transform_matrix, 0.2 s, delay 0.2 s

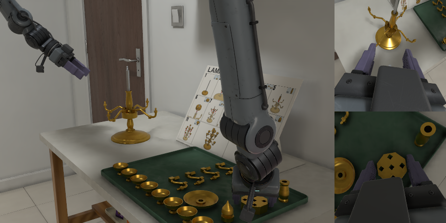R 234 -449 28, 57 34 -75, 51 -86 0, 68. L 317 316 248, 47 -61 -64, -79 -61 0, 60. Base. Camera -497 -855 450, 71 66 -25, 67 -74 -2
right matrix: 0.641 0.514 0.570 0.234 0.382 -0.858 0.343 -0.449 0.665 -0.002 -0.746 0.028; gripper: 0.068
left matrix: 0.393 -0.790 0.470 0.317 -0.506 -0.613 -0.607 0.316 0.768 0.001 -0.641 0.248; gripper: 0.060
base: 0.000 0.000 0.000

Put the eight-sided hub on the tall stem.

right matrix: 0.640 0.516 0.570 0.234 0.384 -0.857 0.344 -0.449 0.666 -0.001 -0.746 0.031; gripper: 0.050
left matrix: 0.392 -0.791 0.470 0.317 -0.507 -0.612 -0.607 0.316 0.768 -0.001 -0.641 0.248
